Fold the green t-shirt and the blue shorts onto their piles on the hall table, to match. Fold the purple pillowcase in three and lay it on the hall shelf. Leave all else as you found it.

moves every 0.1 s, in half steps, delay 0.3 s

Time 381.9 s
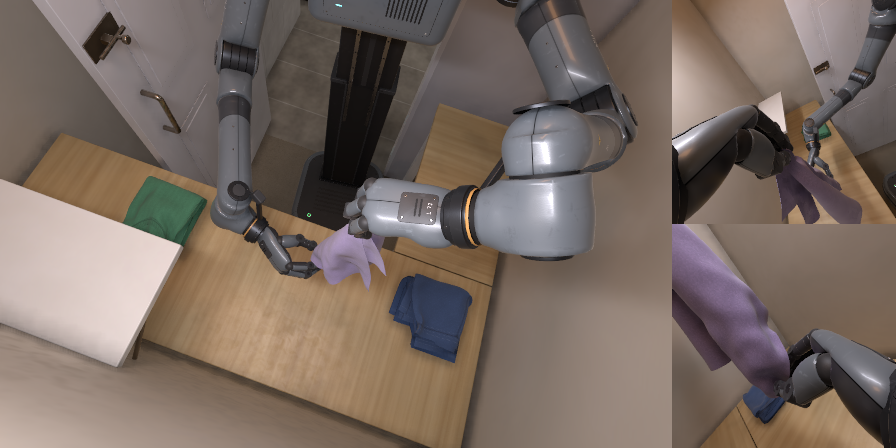C570 R506702302593536511511500401006t517537622i524558624m506561624r486559621e457671409 L522616295488598516597515483000t516455621i524443625m506445624r487450621e610614334

Rt500506500m500494500r501494500
Ri500495500m500495500r501494500
Rt500507499i499494499m500494499
Rt501509498i500495498m500497498
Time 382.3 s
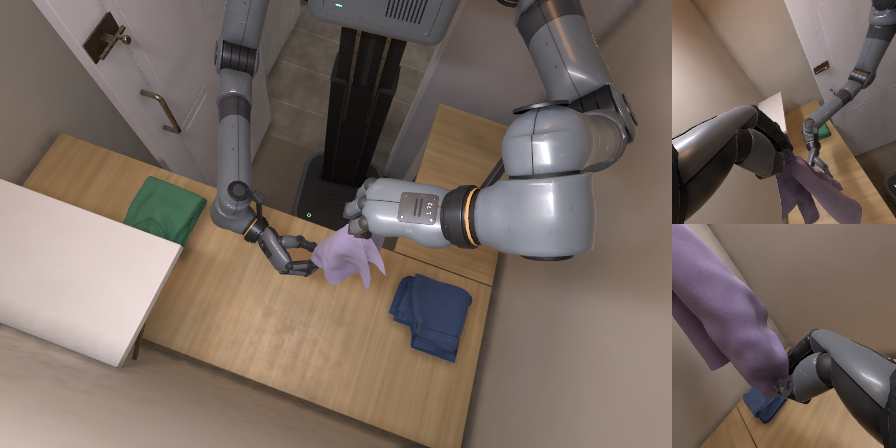C570 R506702302593536511511500401000t517538624i524554625m506555625r487552621e457671409 L522616295488598516597515483000t516455621i524443625m506445624r487450621e610614334

Rt502519494i499490496m500494497
Rt503528488i499484493m500491495
Rt504530486i498482492m500489495
hold
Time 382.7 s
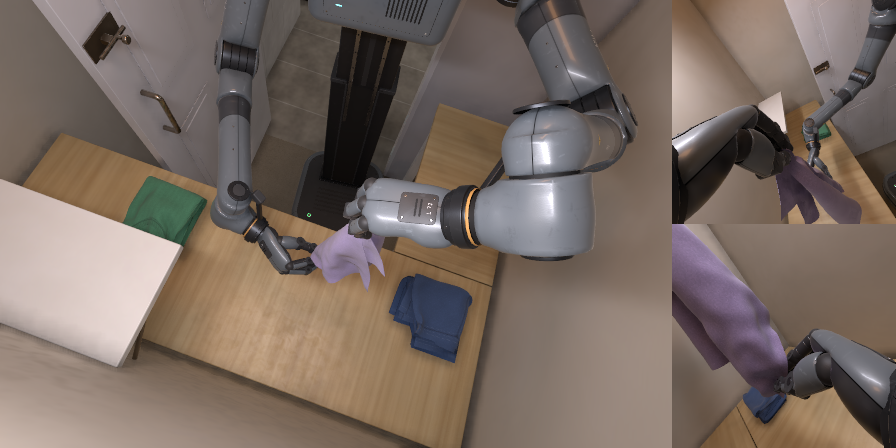C570 R506702302593536511511500401000t517539625i524553625m506553626r487547621e457671409 L522616295488598516597515483000t516455621i524443625m506445624r487450621e610614334

hold
hold
hold
hold
